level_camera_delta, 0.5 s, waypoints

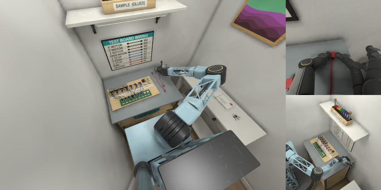R 212 885 994, -13 56 82, 99 2 14, 9, tips 0 -18 175, 30 105 171, 0 14 178, -30 109 170. Base. Camera 904, 0 84 54, 100 0 0

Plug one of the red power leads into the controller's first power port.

R500477495500500500491t500506498i500488506m500488495r500499501 B500500500
